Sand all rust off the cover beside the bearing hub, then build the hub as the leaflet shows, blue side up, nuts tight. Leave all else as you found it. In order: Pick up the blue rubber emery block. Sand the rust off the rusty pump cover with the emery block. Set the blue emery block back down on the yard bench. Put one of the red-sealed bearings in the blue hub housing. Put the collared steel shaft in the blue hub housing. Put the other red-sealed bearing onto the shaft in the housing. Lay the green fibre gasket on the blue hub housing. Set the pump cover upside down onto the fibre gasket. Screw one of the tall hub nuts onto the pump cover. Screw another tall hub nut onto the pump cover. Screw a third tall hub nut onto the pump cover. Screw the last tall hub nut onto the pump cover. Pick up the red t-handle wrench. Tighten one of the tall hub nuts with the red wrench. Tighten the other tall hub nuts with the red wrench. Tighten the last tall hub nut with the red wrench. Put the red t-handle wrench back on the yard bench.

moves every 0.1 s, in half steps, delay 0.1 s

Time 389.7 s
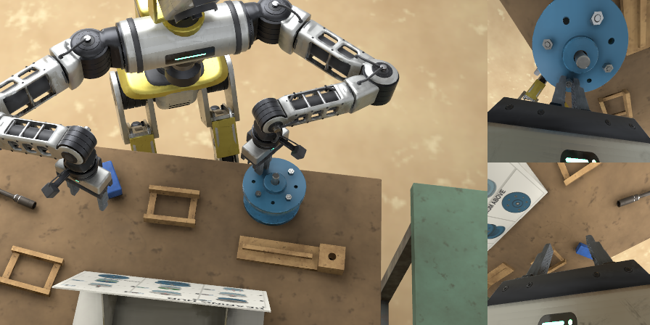C558 R432877465500600501414499551065e372848497 L530894497500600500417500444012e594849528

L500500502500608498500
L501500502500608498500
L501500502500608498500e502498500
L501500502500608498500
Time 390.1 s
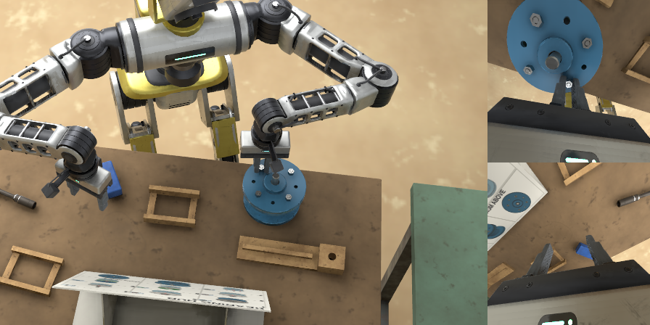C558 R432877465500600501414499551065e372848497 L530894497500600499400500509012e594850528

L501500502500608498500
L503500503500608498500
L503500503500608498500
L504500501500608498500
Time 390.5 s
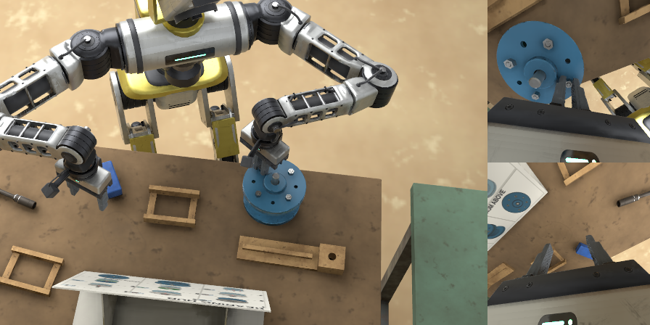C558 R432877465500600501414499551065e372848496 L529894497500600499444500583012e594851528

L504500501500606498500e500498500
L506500501499606498500
L506500501499608498500
L504500499499608498500
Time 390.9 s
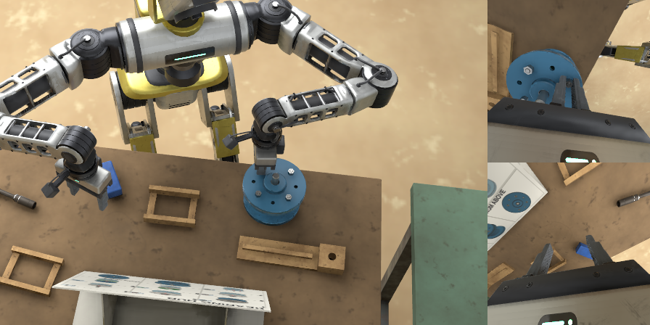C558 R432877465500600501414499551065e372848497 L529894497499600499509501600012e594851528

L504500499499608498500
L504500499499606498500
L505500497499606498500e500496500
L503500497499608498500
